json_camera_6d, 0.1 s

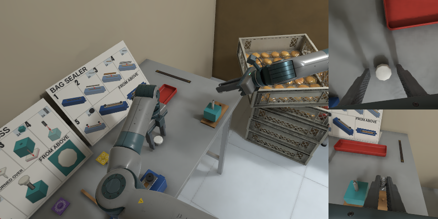R 244 -94 947, -58 13 80, 57 -64 51, 15. L -27 127 933, 12 68 72, 56 -65 52, 68. Camera 782, -11 -68 -72
{"right": {"position": [0.244, -0.094, 0.947], "rotation": [-0.578, -0.760, -0.298, 0.574, -0.638, 0.513], "gripper": 0.015}, "left": {"position": [-0.027, 0.127, 0.933], "rotation": [-0.821, -0.342, 0.458, 0.559, -0.646, 0.520], "gripper": 0.068}}

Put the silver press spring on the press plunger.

{"right": {"position": [0.231, -0.099, 0.920], "rotation": [-0.577, -0.760, -0.300, 0.574, -0.638, 0.513], "gripper": 0.013}, "left": {"position": [-0.027, 0.130, 0.936], "rotation": [-0.821, -0.342, 0.457, 0.559, -0.646, 0.520], "gripper": 0.068}}
